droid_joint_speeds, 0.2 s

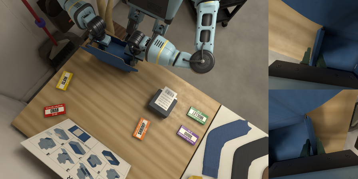R joints 61 33 -72 118 54 -99 71, 348 -120 841, 0 0 -100, 9 -100 0, 20. L joints 85 30 -99 119 64 -83 98, 330 88 848, 1 0 -100, 9 -100 0, 19. Torso joints 480. Base. Camera 742 265 1766, -27 -10 -96, -48 88 4

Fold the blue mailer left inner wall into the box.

[0.03, 0.00, 0.01, 0.05, 0.03, -0.03, -0.01, 0.86, 0.01, -0.01, 0.01, 0.01, 0.01, -0.02, 0.01, 0.83, 0.001, 0.000, 0.000, 0.00]
